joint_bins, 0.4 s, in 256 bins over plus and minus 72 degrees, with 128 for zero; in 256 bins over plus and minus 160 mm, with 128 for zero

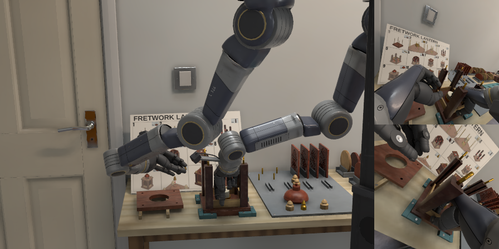R joints -33 27 -38 52 -21 -79 102, 425 72 40, 1 0 -100, 87 -49 1, 12, tips 15 33 124, 24 60 126, 6 59 125, -10 42 58, -22 41 53. L joints 21 39 11 23 62 -94 -60, 502 167 146, -36 -80 -49, -83 51 -22, 11, tips 15 -34 124, 21 -60 126, 4 -60 125, -12 -60 122, -28 -62 109. Torso joints 770. Base. Camera -661 887 581, 82 -53 -21, -54 -84 -3

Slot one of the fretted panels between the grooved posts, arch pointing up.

130 127 128 135 128 123 124 30 128 129 128 128 128 128 128 129 128 128 128 129 129 128 129 128 128 128 128 128 128 128 28 128 128 128 128 128 128 128 128 128 128 128 128 128 128 128 128 128 128 128
